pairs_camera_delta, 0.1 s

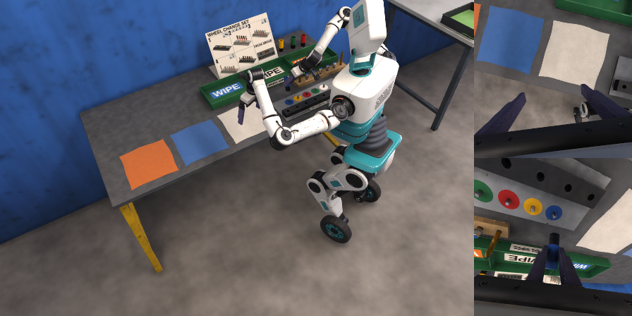R 279 -415 2068, -39 30 87, -75 44 -49, 24. L 62 -216 1826, -7 54 84, 64 -62 46, 128. Base. Camera 2264, -8 -65 -76

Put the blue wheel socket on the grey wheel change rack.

R: position x=+3 y=+6 z=-2 rotation rx=+4.4 ry=-6.3 rz=-3.0 grip=-24 | L: position x=+0 y=+0 z=+0 | base forward=+0 left=+0 turn_left=+0.0
